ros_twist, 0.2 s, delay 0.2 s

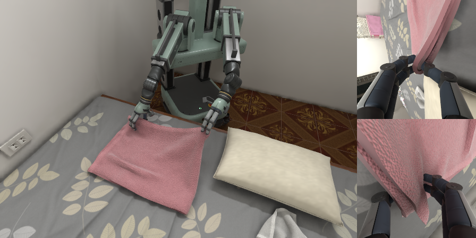R 392 -564 35, 22 -48 -85, 36 -77 53, 21, tips 0 -19 146, 12 20 147, -12 18 147. L 661 -301 183, 43 -71 -56, -29 48 -83, 1, tips 0 13 146, 12 -7 148, -12 -4 148. Camera 1068 -612 775, -63 28 -73, 39 92 1

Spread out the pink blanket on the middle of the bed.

right_twist: {linear: {x: -0.002, y: 0.008, z: 0.000}, angular: {x: 0.03, y: 0.02, z: 0.00}}
right_gripper: {position: 0.000}
right_thumb: {thumb_x: 0.000, thumb_y: 0.018, thumb_z: -0.002}
right_index: {index_x: 0.000, index_y: -0.018, index_z: -0.002}
right_middle: {middle_x: 0.000, middle_y: -0.014, middle_z: -0.001}
left_twist: {linear: {x: 0.000, y: 0.000, z: 0.000}, angular: {x: 0.00, y: 0.00, z: 0.00}}
left_gripper: {position: 0.000}
left_thumb: {thumb_x: 0.000, thumb_y: 0.000, thumb_z: 0.000}
left_index: {index_x: 0.000, index_y: 0.000, index_z: 0.000}
left_middle: {middle_x: 0.000, middle_y: 0.000, middle_z: 0.000}
